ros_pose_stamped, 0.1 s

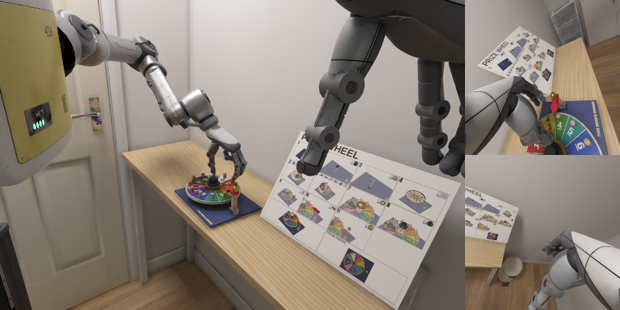R 514 -333 438, 0 0 -100, 100 0 0, 104, tips 9 -10 133, 25 112 135, 7 113 135, -11 113 131. L 482 281 128, 0 0 -100, -87 50 0, 63, tips 12 -11 134, 25 -91 135, 7 -91 135, -11 -43 71. Base. Camera 359 -525 519, 17 91 -38, 99 -16 5
right_pose: {position: {x: 0.5140, y: -0.3330, z: 0.4385}, orientation: {x: -0.707, y: -0.707, z: 0.000, w: 0.001}}
right_gripper: {position: 0.1037}
right_thumb: {thumb_x: 0.0088, thumb_y: -0.0100, thumb_z: 0.1331}
right_index: {index_x: 0.0249, index_y: 0.1122, index_z: 0.1349}
right_middle: {middle_x: 0.0065, middle_y: 0.1127, middle_z: 0.1353}
right_ring: {ring_x: -0.0114, ring_y: 0.1131, ring_z: 0.1313}
left_pose: {position: {x: 0.4816, y: 0.2811, z: 0.1285}, orientation: {x: 0.500, y: -0.866, z: 0.000, w: 0.000}}
left_gripper: {position: 0.0631}
left_thumb: {thumb_x: 0.0121, thumb_y: -0.0113, thumb_z: 0.1342}
left_index: {index_x: 0.0254, index_y: -0.0906, index_z: 0.1354}
left_middle: {middle_x: 0.0072, middle_y: -0.0906, middle_z: 0.1349}
left_ring: {ring_x: -0.0107, ring_y: -0.0432, ring_z: 0.0713}
base: {forward: 0.0000, left: 0.0000, turn_left: 0.000}

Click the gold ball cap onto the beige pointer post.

right_pose: {position: {x: 0.5141, y: -0.3327, z: 0.4385}, orientation: {x: -0.707, y: -0.707, z: 0.001, w: 0.001}}
left_pose: {position: {x: 0.4635, y: 0.3172, z: 0.1094}, orientation: {x: 0.542, y: -0.841, z: 0.000, w: 0.001}}
left_gripper: {position: 0.0653}
left_thumb: {thumb_x: 0.0121, thumb_y: -0.0105, thumb_z: 0.1341}
left_index: {index_x: 0.0254, index_y: -0.0913, index_z: 0.1353}
left_middle: {middle_x: 0.0071, middle_y: -0.0913, middle_z: 0.1349}
left_ring: {ring_x: -0.0106, ring_y: -0.0432, ring_z: 0.0714}
